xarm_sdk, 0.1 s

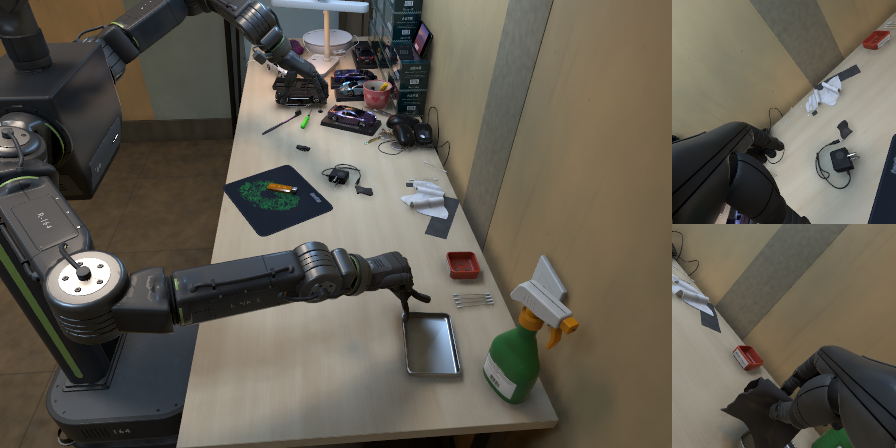R 689 -325 89, 40 15 -91, 85 32 42, 0, tips 12 36 105, 14 51 106, 6 37 55, -8 35 49, -18 34 45. L 538 182 206, 0 0 -100, -100 0 0, 81, tips 13 10 103, 18 -89 104, 3 -90 105, -11 -90 102, -24 -88 86. Camera 538 -867 696, 6 76 -64, 100 -7 0
right.set_servo_cartesian([688.6, -324.9, 88.5, 154.9, 0.1, 110.9])
right.set_gripper_position(0)
right.move_thumb(11.8, 35.8, 104.7)
right.move_index(13.6, 51.3, 105.8)
right.move_middle(5.6, 37.0, 55.5)
right.move_ring(-8.5, 34.8, 49.4)
right.move_little(-18.4, 34.4, 45.0)
left.set_servo_cartesian([538.4, 181.9, 205.6, 179.9, 0.0, -90.0])
left.set_gripper_position(850)
left.move_thumb(12.6, 10.3, 103.3)
left.move_index(17.7, -89.0, 104.3)
left.move_middle(3.3, -89.5, 105.2)
left.move_ring(-10.5, -90.1, 102.1)
left.move_little(-23.7, -87.9, 85.7)

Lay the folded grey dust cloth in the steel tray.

right.set_servo_cartesian([717.0, -369.3, 89.1, 151.4, 0.3, 93.5])
right.move_thumb(13.4, 43.1, 102.3)
right.move_index(14.7, 42.5, 103.2)
right.move_middle(5.5, 36.9, 56.1)
right.move_ring(-8.5, 35.0, 50.0)
right.move_little(-18.1, 33.9, 45.5)
left.set_servo_cartesian([538.4, 182.1, 205.6, 180.0, 0.0, -90.0])
